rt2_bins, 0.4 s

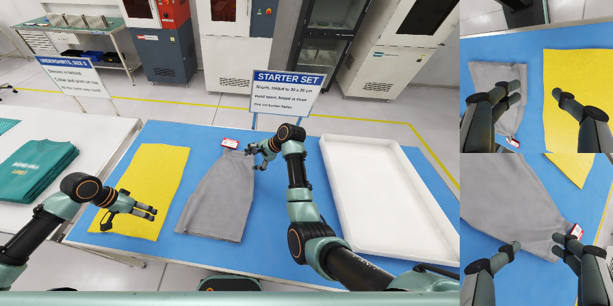R 593 -96 152, 22 45 -87, 84 36 40, 49, tips 0 -34 146, 12 33 147, -12 33 147. L 358 307 134, 4 -35 -94, 23 91 -33, 49, tips 0 34 145, 12 -33 147, -12 -33 147. Base. Head 0 50. Camera 129 1 756, 64 0 -77, 0 -100 0

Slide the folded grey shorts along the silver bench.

0 128 129 128 128 128 128 155 128 128 128 128 128 128 128 128 128 128 129 128 128 128 128 154 128 128 128 128 128 128 128 128 128 96 192 106 128 128
